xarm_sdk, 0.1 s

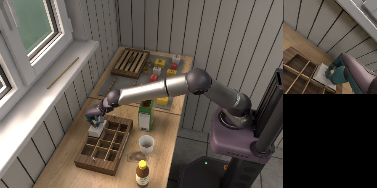R 713 218 121, 3 0 -100, 100 -2 3, 0, tips 15 39 124, 16 55 125, 7 45 63, -10 43 56, -22 42 51. Base. Camera 284 886 1052, 20 -70 -69, -96 -27 -1
arm.set_servo_cartesian([713.2, 218.4, 120.9, 178.0, 0.2, 88.9])
arm.set_gripper_position(0)
arm.move_thumb(15.4, 38.7, 123.9)
arm.move_index(16.2, 54.7, 125.1)
arm.move_middle(6.8, 45.1, 62.9)
arm.move_ring(-9.8, 42.7, 56.1)
arm.move_little(-21.8, 41.7, 50.6)
base.move(0.0, 0.0, 0.0)

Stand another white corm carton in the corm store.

arm.set_servo_cartesian([713.4, 219.2, 110.8, 177.7, 0.0, 88.5])
arm.move_thumb(17.1, 49.4, 120.1)
arm.move_index(18.0, 44.7, 121.5)
arm.move_middle(6.8, 45.1, 62.7)
arm.move_ring(-10.1, 42.1, 55.9)
arm.move_little(-21.5, 41.7, 50.5)
base.move(0.0, -0.1, 0.0)
